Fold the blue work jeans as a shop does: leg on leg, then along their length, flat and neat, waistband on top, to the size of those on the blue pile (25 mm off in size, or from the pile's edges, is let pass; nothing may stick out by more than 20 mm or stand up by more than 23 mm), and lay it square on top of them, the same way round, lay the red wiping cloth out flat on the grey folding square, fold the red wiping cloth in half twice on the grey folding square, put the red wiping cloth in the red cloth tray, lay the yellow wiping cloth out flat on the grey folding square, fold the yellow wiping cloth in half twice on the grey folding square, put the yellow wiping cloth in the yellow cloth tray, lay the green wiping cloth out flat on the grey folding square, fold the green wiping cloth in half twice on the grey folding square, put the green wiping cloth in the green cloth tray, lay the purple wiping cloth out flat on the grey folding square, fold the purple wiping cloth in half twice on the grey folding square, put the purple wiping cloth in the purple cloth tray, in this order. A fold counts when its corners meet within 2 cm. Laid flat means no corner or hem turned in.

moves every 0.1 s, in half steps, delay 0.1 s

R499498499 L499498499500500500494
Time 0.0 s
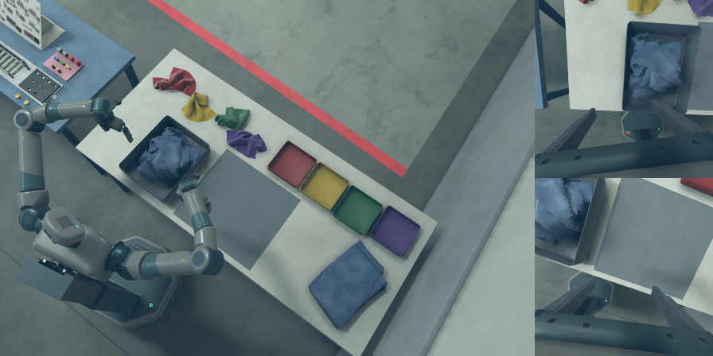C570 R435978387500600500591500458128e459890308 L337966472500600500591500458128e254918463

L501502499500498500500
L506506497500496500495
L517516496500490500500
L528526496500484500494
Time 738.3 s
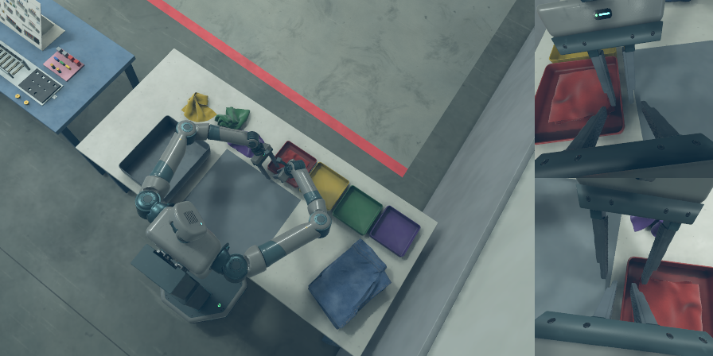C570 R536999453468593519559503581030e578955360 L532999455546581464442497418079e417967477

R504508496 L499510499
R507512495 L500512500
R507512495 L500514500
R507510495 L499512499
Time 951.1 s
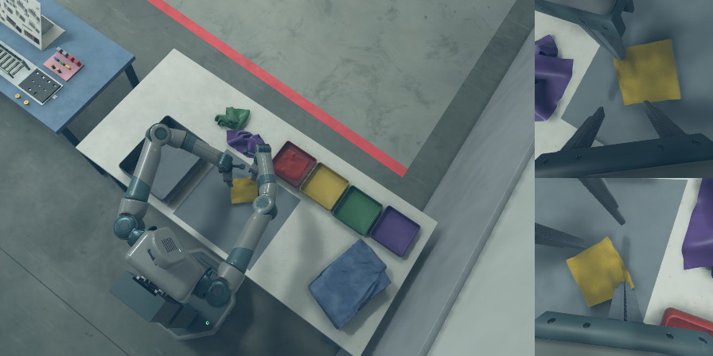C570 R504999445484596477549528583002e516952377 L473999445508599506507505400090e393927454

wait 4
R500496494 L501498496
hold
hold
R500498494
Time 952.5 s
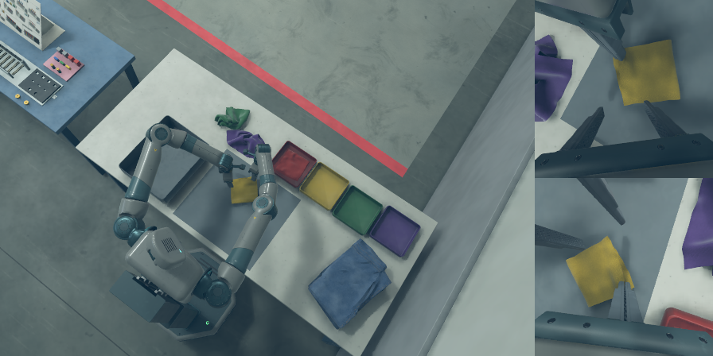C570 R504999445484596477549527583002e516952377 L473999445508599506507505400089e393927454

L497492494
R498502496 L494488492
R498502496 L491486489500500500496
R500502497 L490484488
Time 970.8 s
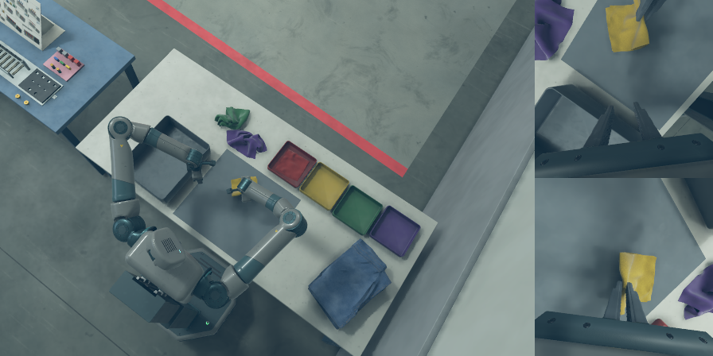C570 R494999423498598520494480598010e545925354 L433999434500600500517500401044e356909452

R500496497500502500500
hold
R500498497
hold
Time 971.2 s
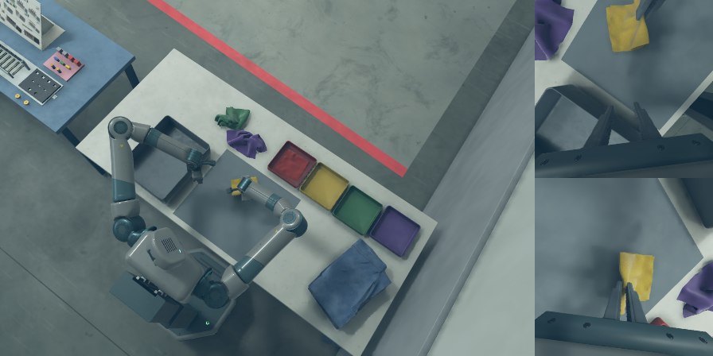C570 R494999423499598520495480598010e545924354 L433999434500600500517500401044e356909452

R500496500
R499488504503500500500
R495476512503502500500
R492458520506504500500
R490444529507506501500e489472503
R493436534510506501500
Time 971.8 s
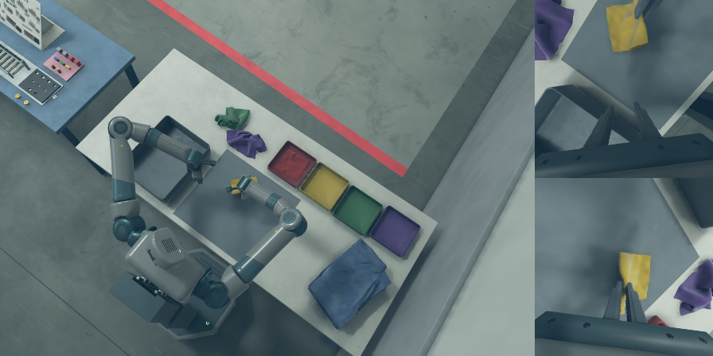C570 R493999425499598522496478598010e545922354 L433999434500600500517500401044e356909452

R499434534511508499500
R507436531510510501500
R514438526510510501500
R520440526508512500500
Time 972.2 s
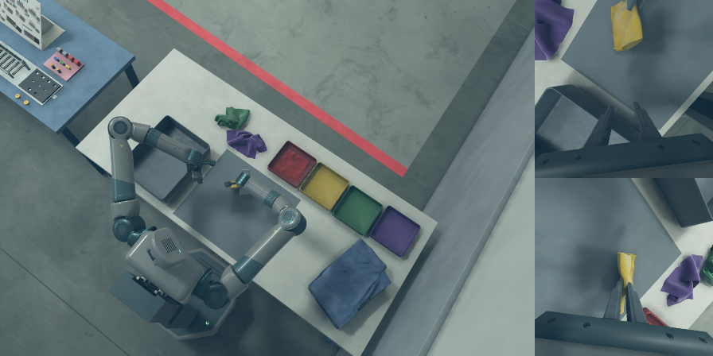C570 R493999430500596527500473596010e543917354 L433999434500600500517500401044e356909452

R522442523508512500500e498472490
R524446524508514500500 Le506496500
R525452523508514500500
R526462521507516498500
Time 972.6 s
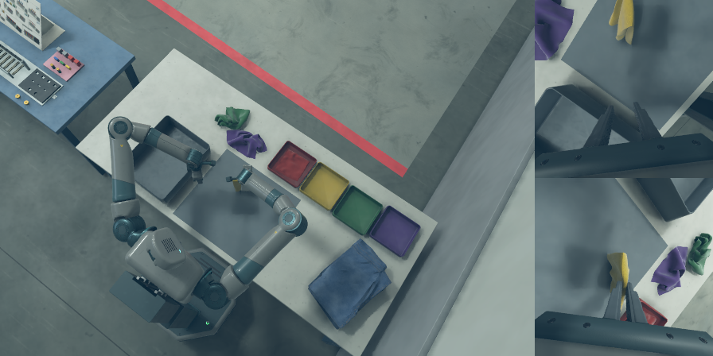C570 R496999435502595531506469595010e543912352 L433999434500600500517500401044e356909452

R532470518506518500500
R543476512504520498500
R555482505504524498500
R572486495504526498500
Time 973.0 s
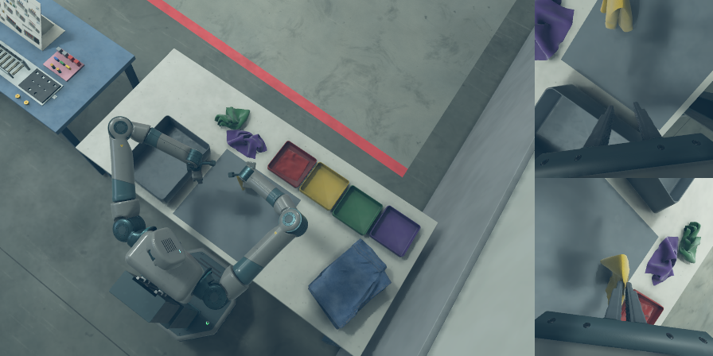C570 R501999438505594534515466593002e543910350 L433999434500600500517500401044e357909451

R586488489503530500500e524496471
R597488486503530500500
R601488481503530500500
R602490477503530497500
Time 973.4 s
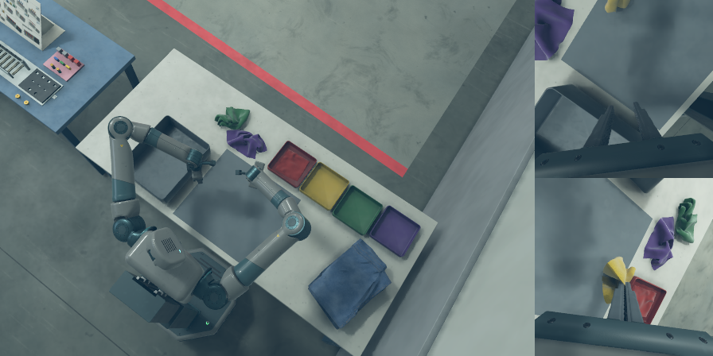C570 R513999437510593534528465589002e547909346 L433999434500600500517500401044e357909451

R599492474503530497500e528500461
R591494472501526499500
R579494472501524499500
R561494477501518499500
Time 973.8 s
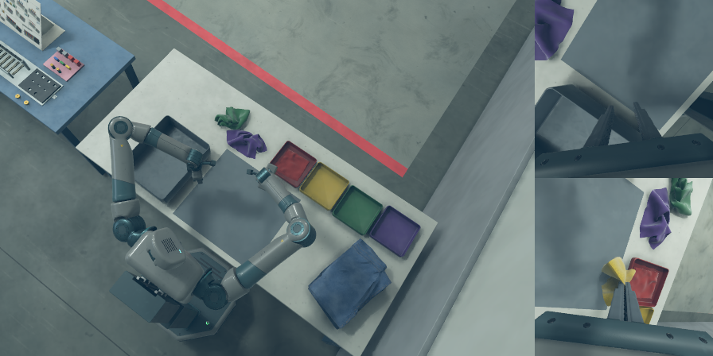C570 R528999434516593533541463583002e552909339 L433999434500600500517500401044e357909451

R544494481501512499500
R526496489
R512498492500504500500
hold
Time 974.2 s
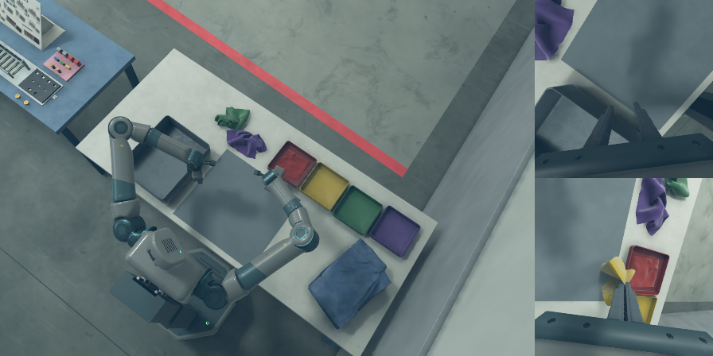C570 R537999431519593532548462579002e554909335 L433999434500600500517500401044e357909451

hold
hold
hold
B504495500
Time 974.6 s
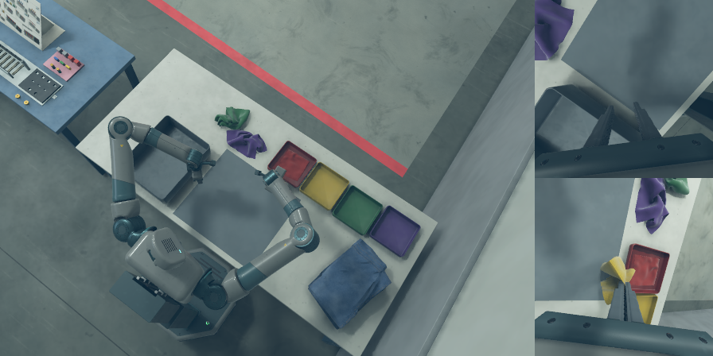C570 R537999431519593532549463579002e555909335 L433999434500600500517500401044e357909451

B511485499
B521473498
B529462497
B534455497
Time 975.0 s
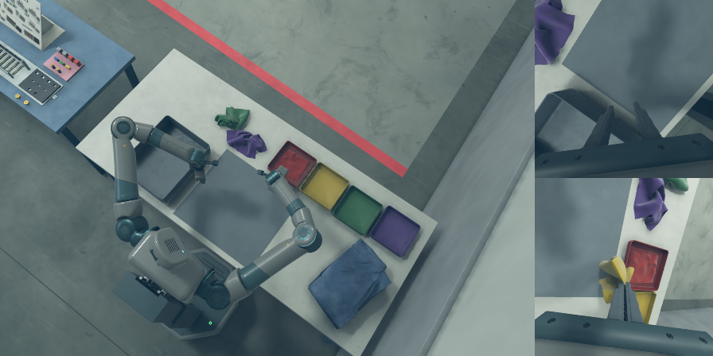C570 R543999431520593532548462579002e562909335 L439999434501600500517500401044e364909452

B536452497
B535453497
B532458498
B525467498
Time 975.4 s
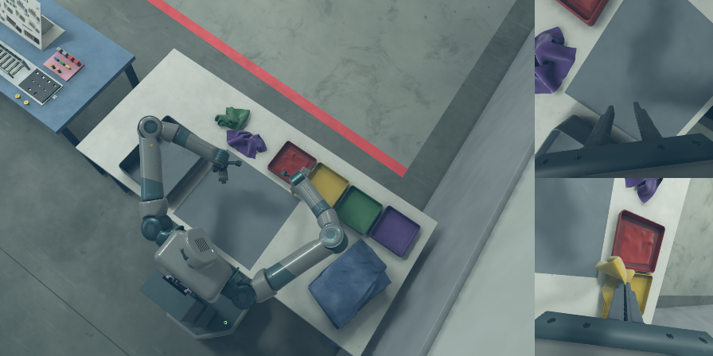C570 R571999430519593532550463578002e586909334 L467999435500600500516500401044e390909453

B516479498
B507491499
hold
hold
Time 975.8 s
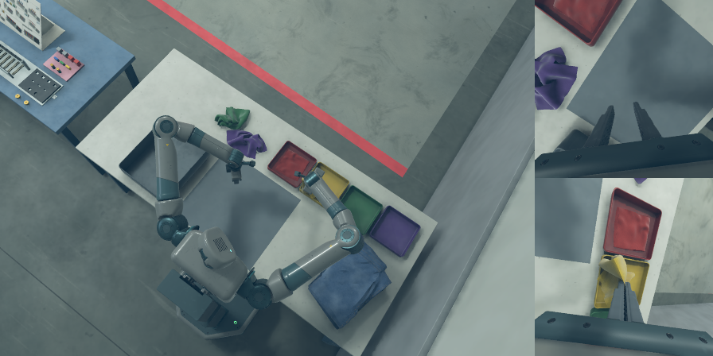C570 R584999430519593532550463578003e599909334 L480999435499600500515500401044e402909454

hold
hold
R507502498
hold
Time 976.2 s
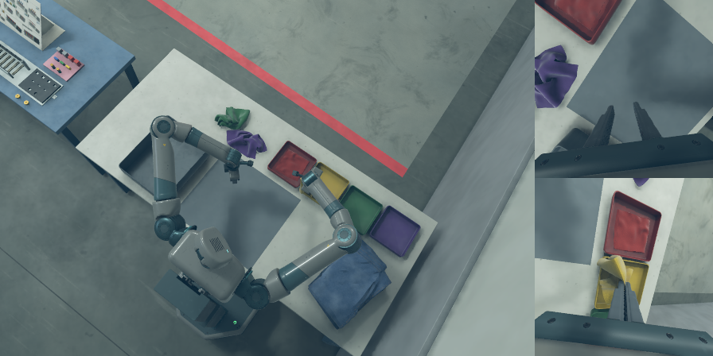C570 R582999430520593532550463578002e598909334 L478999435500600500515500401044e402909454

hold
hold
hold
hold
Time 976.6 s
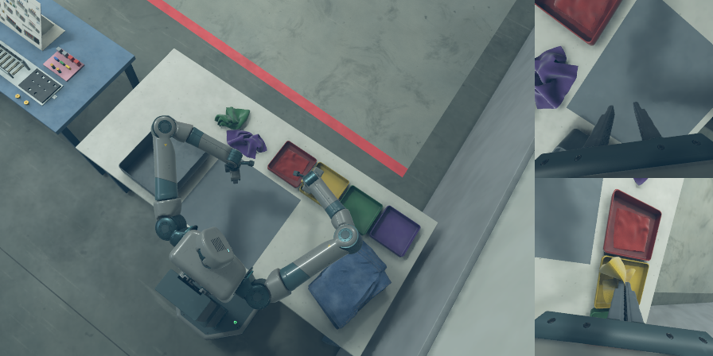C570 R583999430520593532550463578002e599909334 L479999435500600500515500401044e403909454

hold
hold
hold
hold
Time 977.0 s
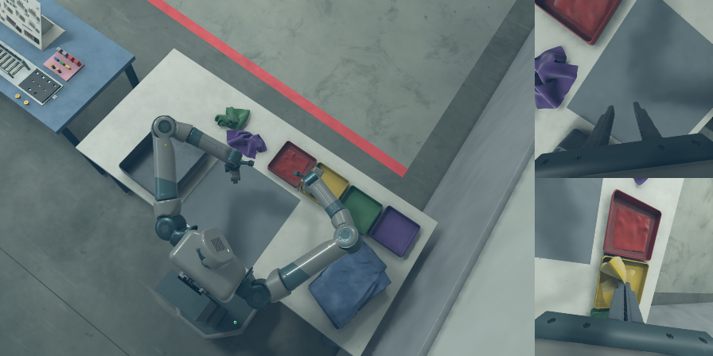C570 R583999430520593532550463578003e599909334 L479999435500600500515500401044e402909454

hold
hold
hold
hold
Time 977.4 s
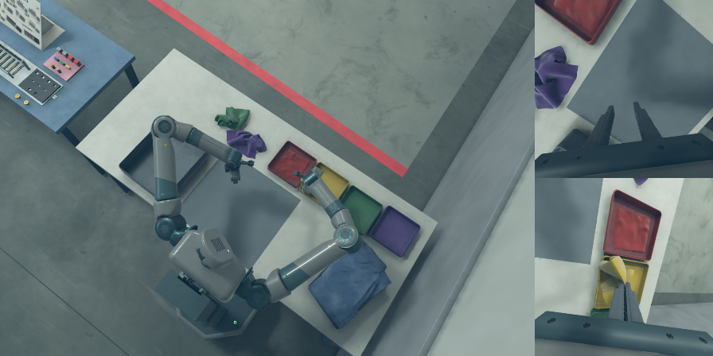C570 R583999430520593532550463578002e599909334 L479999435500600500515500401044e402909454

hold
hold
hold
hold
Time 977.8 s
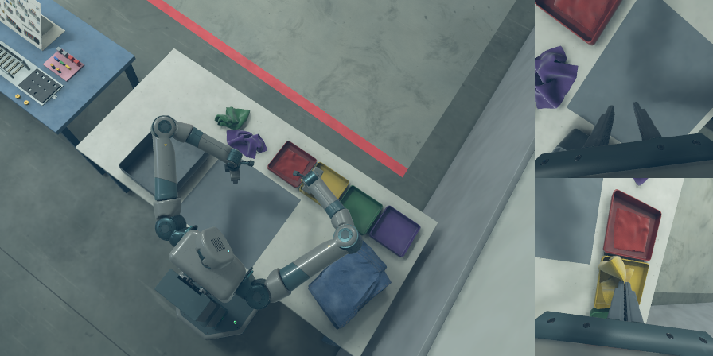C570 R583999430520593532550463578002e599909334 L479999435500600500515500401044e402909454

hold
hold
hold
hold
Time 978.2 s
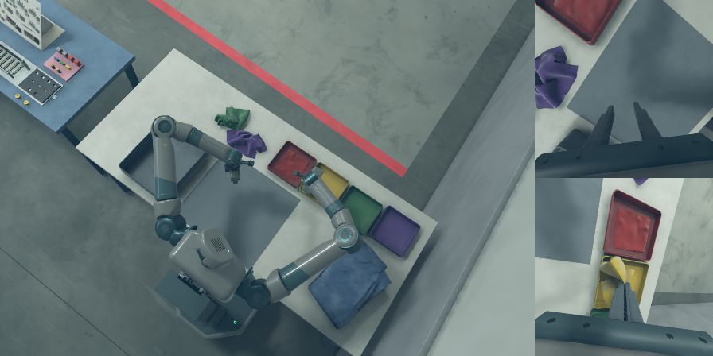C570 R583999430520593532550463578002e599909334 L479999435500600500515500401044e402909454

hold
hold
hold
hold
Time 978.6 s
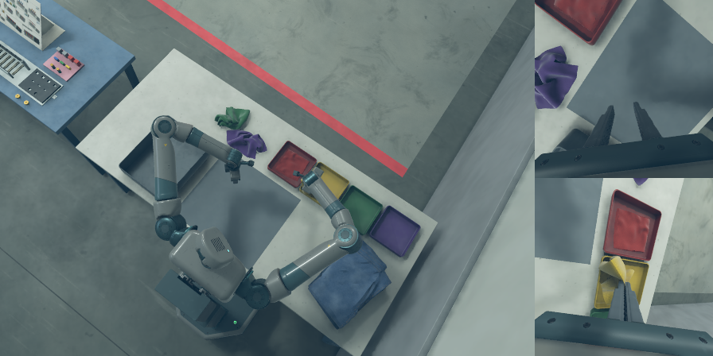C570 R583999430520593532550463578002e599909334 L479999435500600500515500401044e402909454

hold
hold
hold
hold
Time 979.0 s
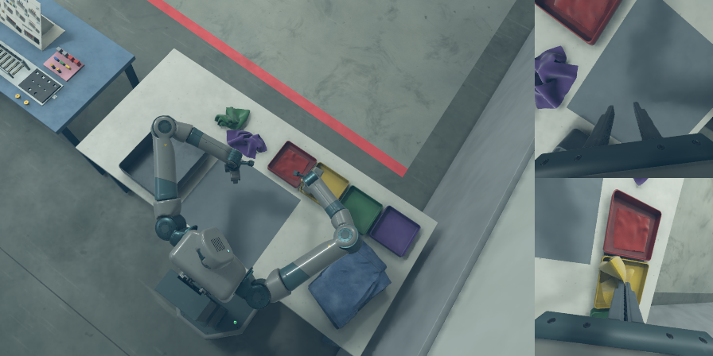C570 R583999430520593532550463578002e599909334 L479999435500600500515500401044e402909454

hold
hold
hold
hold
hold
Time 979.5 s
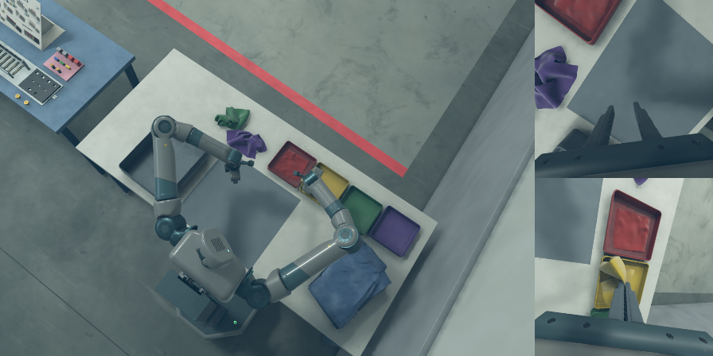C570 R583999430520593532550463578002e599909334 L479999435500600500515500401044e402909454

hold
R500492497 L507490495501500499504
R500484497 L518480495503500494503
R500474497 L535460494505502488500
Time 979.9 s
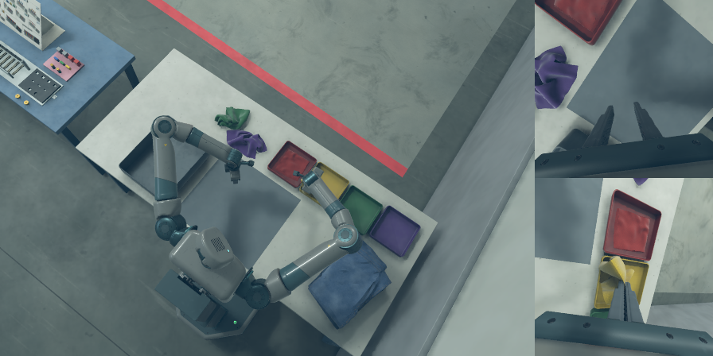C570 R583999430520593532550463578002e599909334 L479999435500600500515500401048e402909454

R498464496 L554442495506502481500
R498454496 L572424492509504476500
R498448496 L589412492510504471500e518462486
R500444497 L601406490513504468505
